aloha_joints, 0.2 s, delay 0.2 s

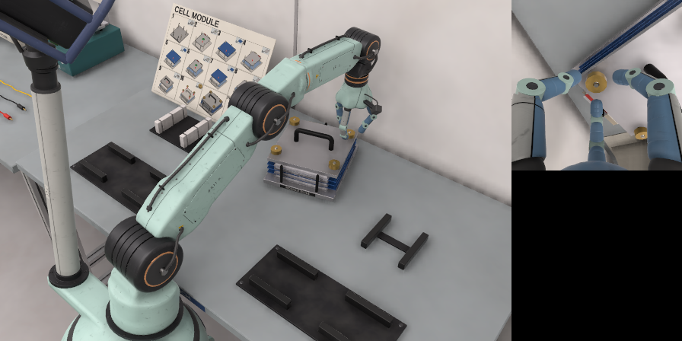R joints 5 45 38 1 87 -136, 636 -57 108, -1 0 -100, -65 76 1, 45, tips 0 -30 147, 26 16 147, -26 15 147. Torso joints 169. Base. Camera -404 -634 991, 56 50 -66, 65 -76 -2
[0.092, 0.784, 0.658, 0.019, 1.515, -2.365, 0.32, 0.000, -0.030, 0.147, 0.026, 0.016, 0.147, -0.026, 0.015, 0.147, 0.169, 0.000, 0.000, 0.000]

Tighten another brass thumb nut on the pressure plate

[0.092, 0.779, 0.707, 0.019, 1.467, -2.368, 0.31, 0.000, -0.031, 0.146, 0.026, 0.015, 0.146, -0.026, 0.015, 0.147, 0.169, 0.000, 0.000, 0.000]
